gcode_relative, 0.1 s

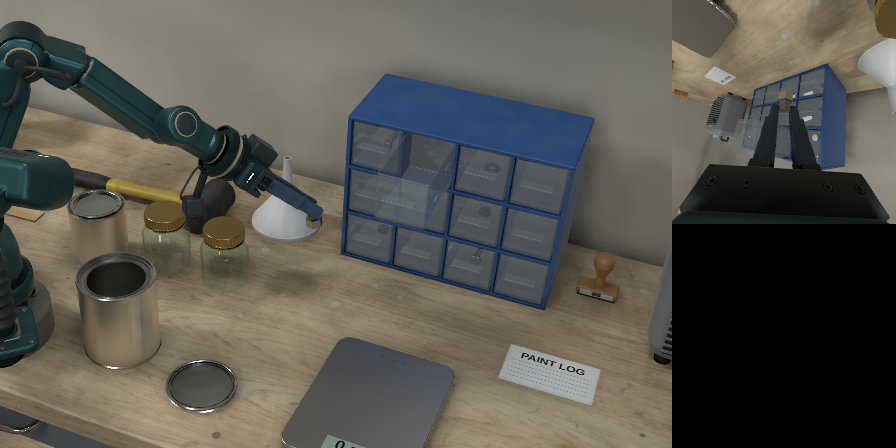R 429 -84 1049, 76 -6 -64, 2 100 -8, 14. Camera 2 -1109 1782, 34 75 -57, 92 -39 4

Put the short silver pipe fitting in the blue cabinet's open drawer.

G91 G1 X5.1 Y-2.9 Z23.2 A1.2 B-2.0 C-2.1 S0.0
